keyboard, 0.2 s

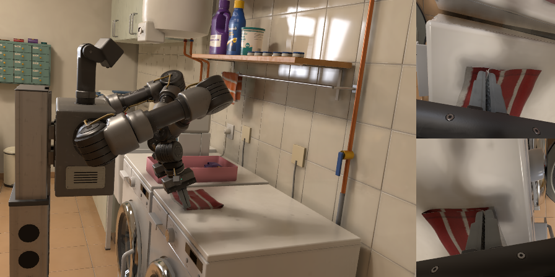R -36 504 1402, 35 93 13, -87 37 -32, 2. L -92 504 1578, 35 93 13, 87 -37 32, 3. Base. Camera 1375, 2 18 98, 100 -8 0

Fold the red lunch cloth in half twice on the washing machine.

R> j1 z13 L> k1 j1 z12
